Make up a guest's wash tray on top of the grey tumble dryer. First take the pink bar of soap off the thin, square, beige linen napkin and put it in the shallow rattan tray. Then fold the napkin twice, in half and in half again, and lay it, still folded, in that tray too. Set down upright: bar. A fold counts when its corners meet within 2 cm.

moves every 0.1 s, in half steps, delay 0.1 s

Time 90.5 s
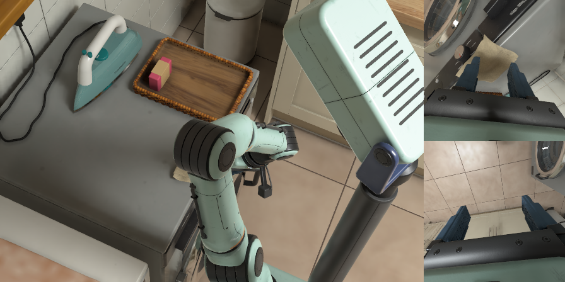C558 R629776417500600500409500541094e635728343 L522826429443581514418446479051e512727389

L519520493485526534504
L519526493487524536500
L519532495487522536500
L519536497486520538500
L519536497486518538504
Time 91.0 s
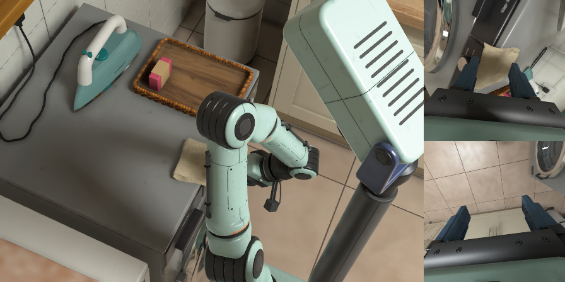C558 R629776417500600500409500541094e635728343 L527832428426565518434425500055e524736410

L517536494488516539500
L515530496489514533500
L511524496492510525500
L508514499494506515500
L504508499
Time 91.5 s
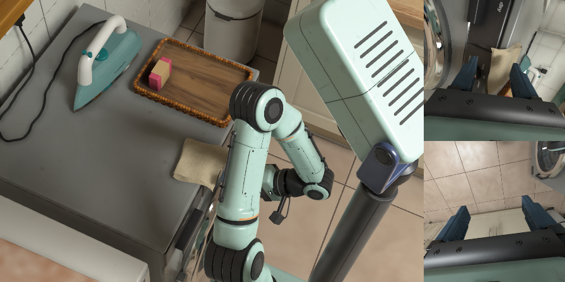C558 R629776417500600500409500541094e635728343 L530838427415548522454412511059e538749425

hold
hold
hold
L486504502
L469506504
L457506506
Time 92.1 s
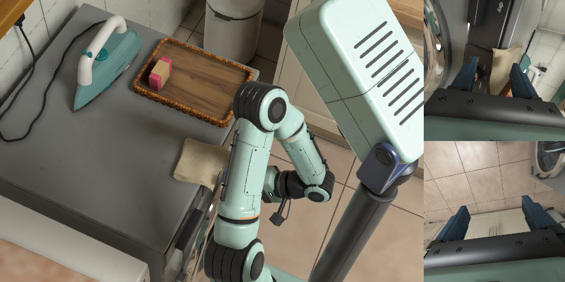C558 R629776417500600500409500541094e635728343 L528839427414547522455412512059e538749425

L452504507500500500497
L452500509
L454498509500500500497
L458496510
L462496509500500500465
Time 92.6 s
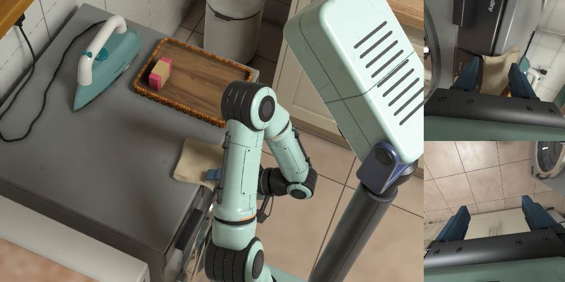C558 R629776417500600500409500541094e635728343 L519839429414547521455412512055e533747424

L475494506
L490492503500500500475
L498494500
L500496500
L500498500
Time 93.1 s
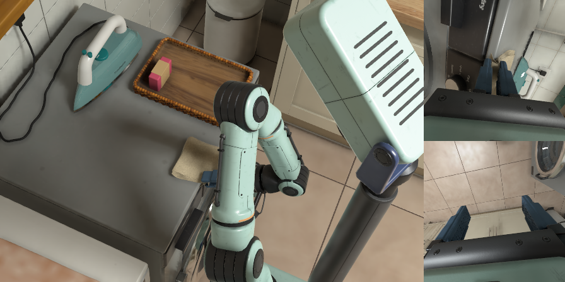C558 R629776417500600500409500541094e635728343 L515838430414547522455412512014e529745422

hold
hold
L502502500
L506504499500500500524
L510506497502500502500
L517508496501500504528
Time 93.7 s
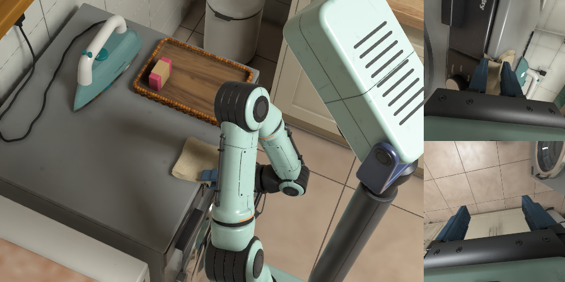C558 R629776417500600500409500541094e635728343 L515838429414547521455412512038e530746422

L525508494503500510500
L533510493504500515510
L540510490505500523500
L542510490508500529504
L540510490507500533500
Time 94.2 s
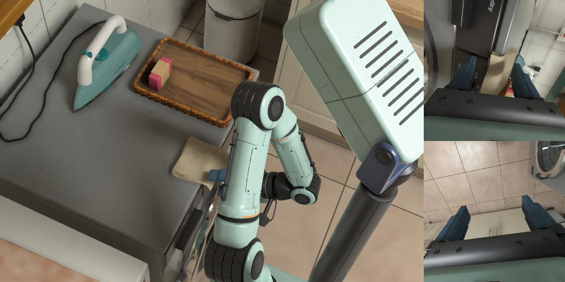C558 R629776417500600500409500541094e635728343 L522840428409535523467406509068e542755429

L538510491509500534500e598568518
L529508492506500529500e589552503
L521506495505500521500e570534494
L510504497502500512500
L504500499501500504503
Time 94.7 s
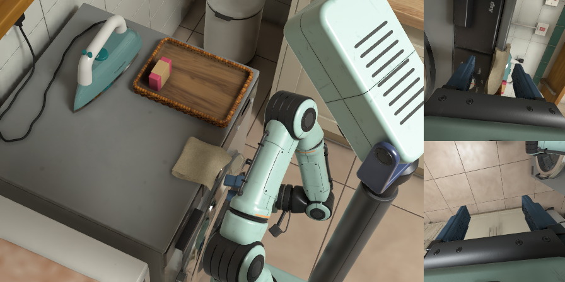C558 R629776417500600500409500541094e635727343 L529842426404515524486401504068e558766431

hold
L500500500
hold
hold
hold
L493498503501500506497
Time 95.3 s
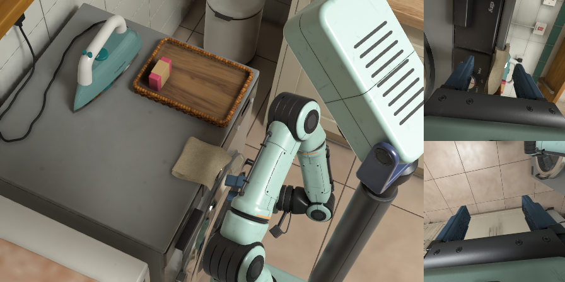C558 R629776417500600500409500541094e635727343 L529842426404514524486401504071e559766431

L487496506504500513495e519510497
L476494509505500519500e529514494
L472494510505500521500e534512491
L468494511504500517500e523508493
L466496511503500510496e511502496
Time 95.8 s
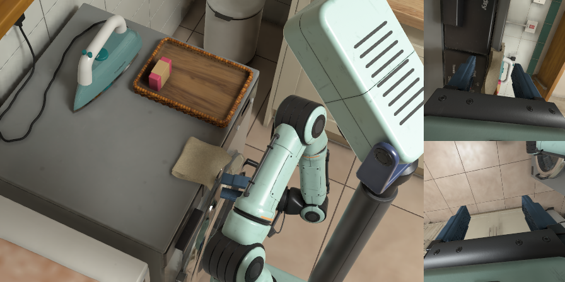C558 R629776417500600500409500541094e635727343 L525841428403503524497400501066e562768430

L466496509e496494499
L467498507
L471498508
L473498506
L481500505
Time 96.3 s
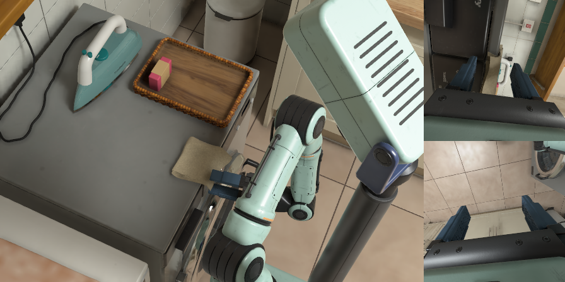C558 R629776417500600500409500541094e635728343 L518841430403500524500400500062e562768430

L490500501500500500497
L498500500500500500497
hold
hold
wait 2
L498492500500500500493
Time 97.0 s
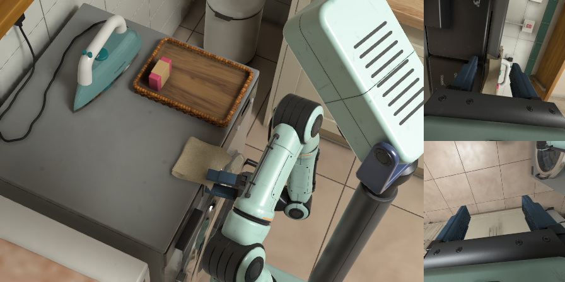C558 R629776417500600500409500541094e635728343 L516840430403500524500400500059e561768431

L496484499500500500488
L500482498
L508488497500500500497
L515492494
L517494492500500500496
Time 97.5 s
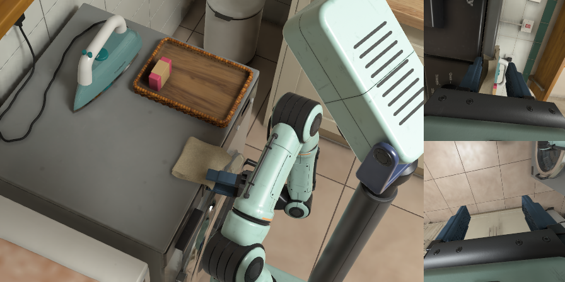C558 R629776417500600500409500541094e635728343 L516838430403500524500400500044e560765430

L516494490
L515494492
L509494493
hold
L500498500
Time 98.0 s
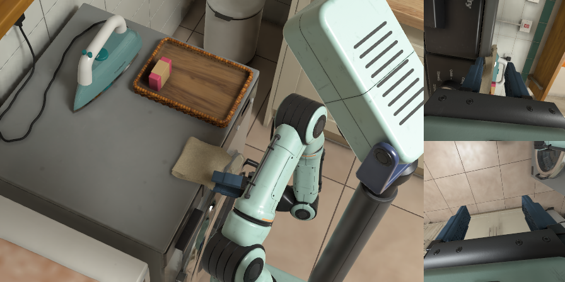C558 R629776417500600500409500541094e635728343 L519836428403500524500400500040e562764428

hold
hold
L498512500500500500513
L494522499500500500516
L486524500
L479514503500500500494
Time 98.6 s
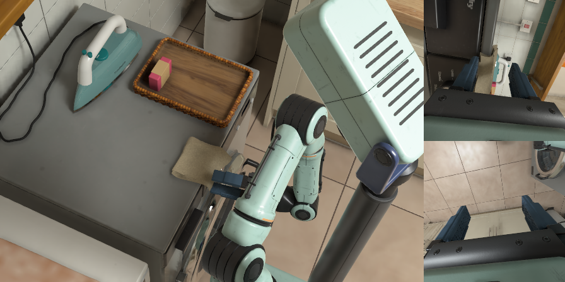C558 R629776417500600500409500541094e635728343 L519838428403500524500400500056e562766429

L479500503
L484490502500500500490
L494486499
L503484496500500500490
L509484495
